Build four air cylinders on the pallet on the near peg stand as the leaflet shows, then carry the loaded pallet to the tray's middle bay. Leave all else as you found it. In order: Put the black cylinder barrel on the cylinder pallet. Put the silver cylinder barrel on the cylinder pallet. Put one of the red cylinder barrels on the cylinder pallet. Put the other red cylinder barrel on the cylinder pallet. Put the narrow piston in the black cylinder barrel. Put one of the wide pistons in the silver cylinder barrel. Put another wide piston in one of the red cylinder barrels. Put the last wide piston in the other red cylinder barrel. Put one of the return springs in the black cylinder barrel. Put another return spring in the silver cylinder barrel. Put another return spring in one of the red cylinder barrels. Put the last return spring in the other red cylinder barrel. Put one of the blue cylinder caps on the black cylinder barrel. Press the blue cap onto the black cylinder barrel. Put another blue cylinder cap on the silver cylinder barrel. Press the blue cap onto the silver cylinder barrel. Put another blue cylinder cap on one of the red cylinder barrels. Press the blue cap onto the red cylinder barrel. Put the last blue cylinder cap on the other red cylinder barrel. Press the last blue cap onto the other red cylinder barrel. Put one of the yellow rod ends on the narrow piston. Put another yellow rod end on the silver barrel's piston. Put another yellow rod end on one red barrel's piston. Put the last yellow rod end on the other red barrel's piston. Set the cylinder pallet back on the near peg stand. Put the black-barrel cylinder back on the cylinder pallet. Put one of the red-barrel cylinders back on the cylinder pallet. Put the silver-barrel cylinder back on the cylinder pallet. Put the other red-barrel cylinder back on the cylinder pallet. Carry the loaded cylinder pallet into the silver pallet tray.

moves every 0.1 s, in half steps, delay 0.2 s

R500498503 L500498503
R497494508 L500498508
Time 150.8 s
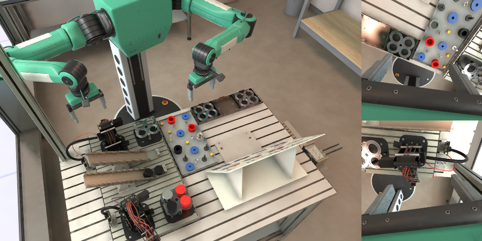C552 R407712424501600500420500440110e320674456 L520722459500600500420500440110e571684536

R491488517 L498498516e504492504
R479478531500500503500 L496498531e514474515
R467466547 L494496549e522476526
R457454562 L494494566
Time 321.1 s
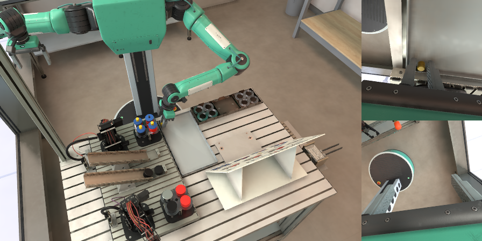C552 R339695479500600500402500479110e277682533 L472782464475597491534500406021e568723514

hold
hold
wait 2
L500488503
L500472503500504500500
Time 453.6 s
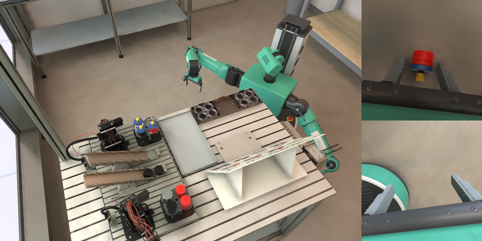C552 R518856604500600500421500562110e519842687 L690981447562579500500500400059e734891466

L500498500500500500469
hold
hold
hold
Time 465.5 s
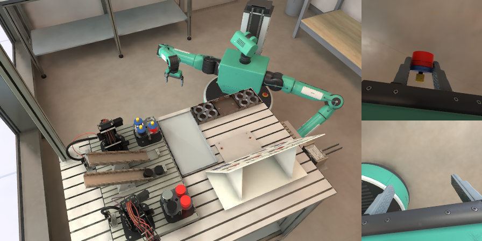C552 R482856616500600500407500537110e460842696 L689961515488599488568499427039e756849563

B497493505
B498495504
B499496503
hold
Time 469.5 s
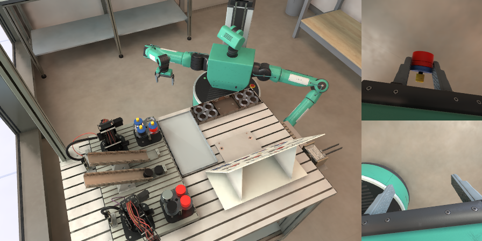C552 R465856618500600500403500525110e433842694 L683961545490599487577499436039e744849601

B498496503
B499497502
hold
B500499501
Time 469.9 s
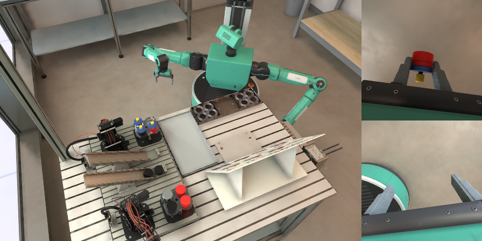C552 R464856618500600500403500524110e431842694 L683961548490599487578499437039e742849604

B499499502
B499497502
B498495503
B497494504
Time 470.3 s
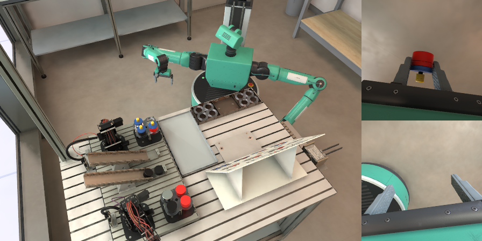C552 R463856618500600500403500523110e430842694 L683961549490599487578499438039e742849605

B497493505
B497492506
B497491506
B496491506
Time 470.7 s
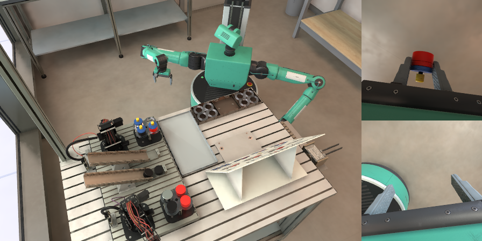C552 R462856618500600500402500522110e427842693 L681961551490599486579499439039e740849609

B496491507
B496491507
B496491506
B496491506
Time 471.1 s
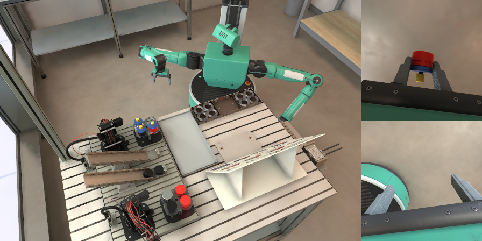C552 R459856618500600500402500520110e423842693 L680961556491599486580499440039e738849615

B497492506
B497493505
B498494504
B498496503
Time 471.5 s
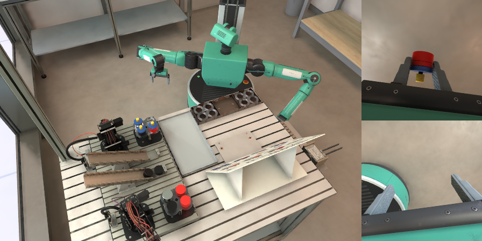C552 R457856618500600500402500518110e419842692 L679961560491599486581499442039e736849620

B499497502
hold
B499499501
B499498501
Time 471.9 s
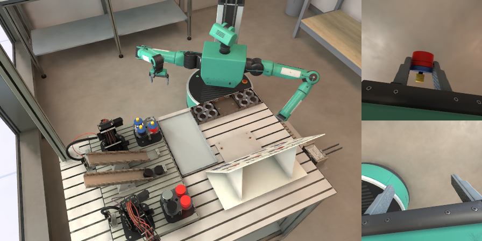C552 R456856618500600500402500518110e418842692 L678961561491599486582499442039e735849621

B499497502
B498495503
B497493505
B496492506
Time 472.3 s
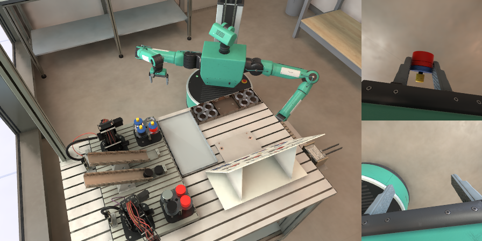C552 R455856618500600500401500517110e416842692 L678961562491599486582499443039e734849623

B496491507
B496489508
B495487509
B494487509
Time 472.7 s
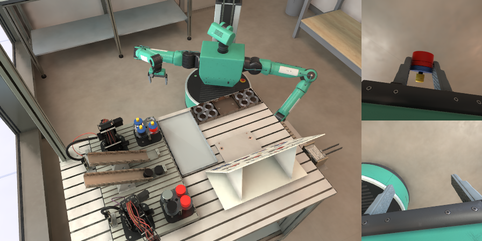C552 R453856618500600500401500516110e414842691 L677961566491599486583499444039e732849627

B494486509
B494485510
B494485511
B494485511
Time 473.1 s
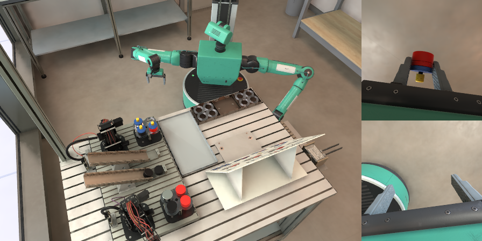C552 R449856618500600500401500513110e406842689 L674961573492599486585499447039e727849637

B493484511
B493484511
B493484511
B494484511
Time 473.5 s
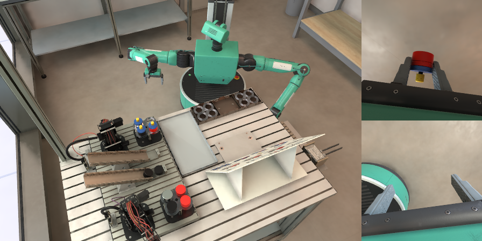C552 R444856617500600500400500509110e400842688 L671961580492599485586499449039e722849645

B494485511
B494486510
B494487510
B495487509
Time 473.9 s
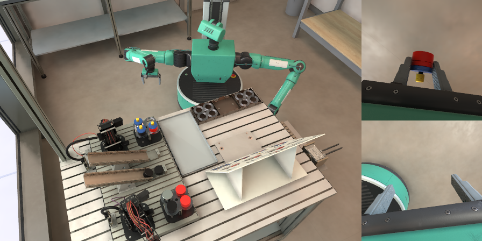C552 R440856617500600500400500506110e393842686 L668961587493599485588499452039e716849654

B495488508
B496490507
B496491507
B497492505
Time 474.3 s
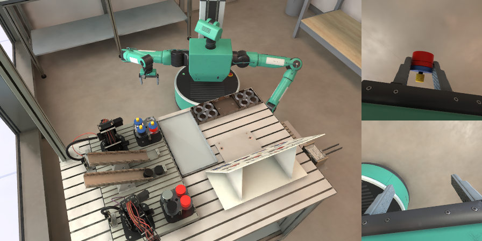C552 R437856616500600500400500504110e389842684 L666961592493599485589499454039e713849659

B497494504
B498496503
hold
B500499501
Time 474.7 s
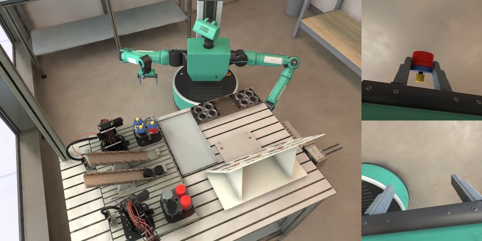C552 R435856616500600500400500502110e386842683 L664961595493599485590499456039e710849664

B500499501
B500497501
B501496500
B502495500
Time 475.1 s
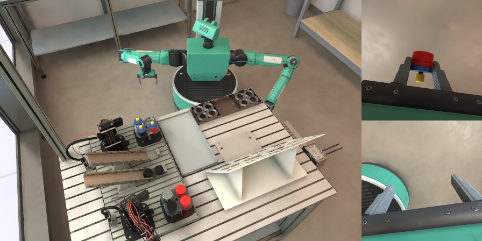C552 R435856616500600500400500502110e385842683 L664961596493599485590499456039e709849664

B502494501
B502493501
B502491501
B503490501
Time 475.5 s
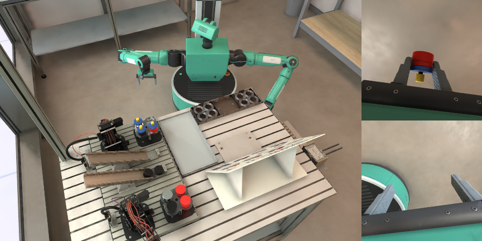C552 R432856615500600500400500501110e383842682 L661961596493599485590499456039e707849664

B503490502
B503491502
B502490501
B502490501
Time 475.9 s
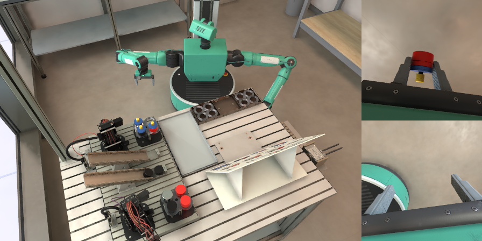C552 R428856613500600500400500501110e378842680 L658961595493599485590499457039e703849663

B503491501
B503492501
B502493501
B501494501
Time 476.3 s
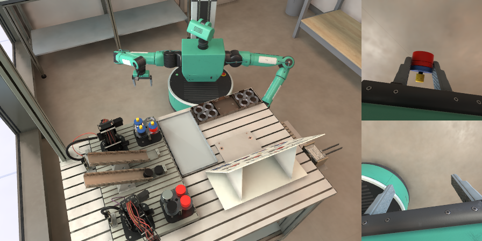C552 R425856612500600500400500501110e374842678 L654961594493599485590499457039e699849663

B501495501
B501496501
hold
hold
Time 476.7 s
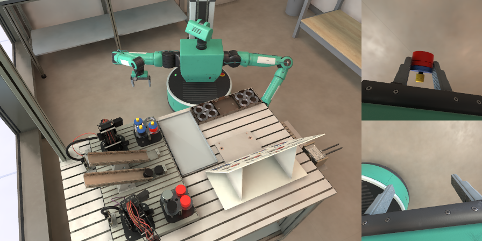C552 R422856611500600500400500500110e372842677 L652961594493599485590499457039e697849663

B501499500
B501497500
B501495501
B501494501
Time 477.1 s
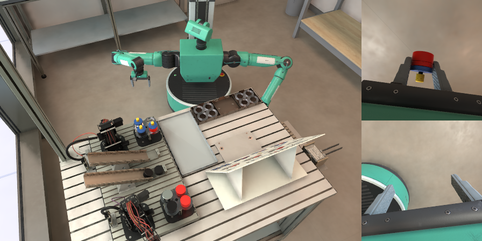C552 R422856611500600500400500500110e372842677 L651961594493599485590499457039e696849662

B502493501
B502492501
B503491501
B503491501
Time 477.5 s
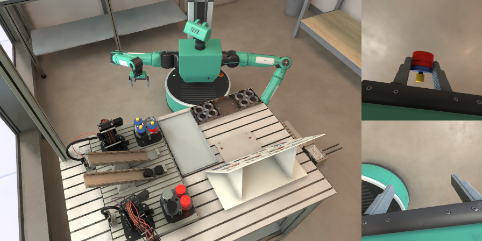C552 R419856610500600500400500500110e369842676 L649961593494599485591499458039e693849662

B503490502
B502490502
B502490501
B503491501
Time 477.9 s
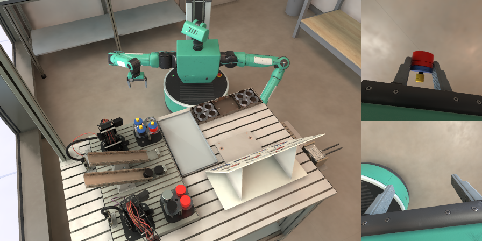C552 R416856608500600500400500499110e364842674 L645961593494599485591499458039e689849662

B503491501
B502492501
B502493501
B502495501
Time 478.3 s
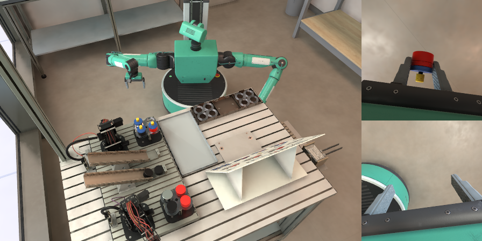C552 R412856606500600500400500499110e361842672 L641961592494599485591499458039e685849661

B501496501
hold
B500499500
B500499500
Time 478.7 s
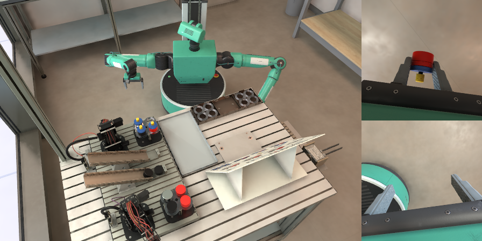C552 R410856606500600500400500499110e359842671 L639961592494599485591499459039e683849661

B501497500
B501496501
B502495501
B502494501
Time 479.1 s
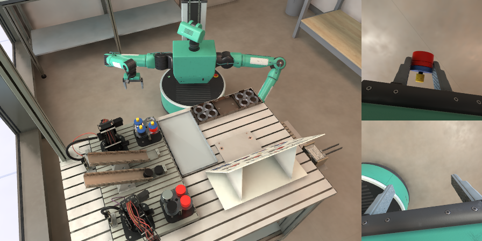C552 R409856605500600500400500499110e358842671 L638961591494599485591499459039e682849661

B502492501
B502491501
B502491501
B503491501
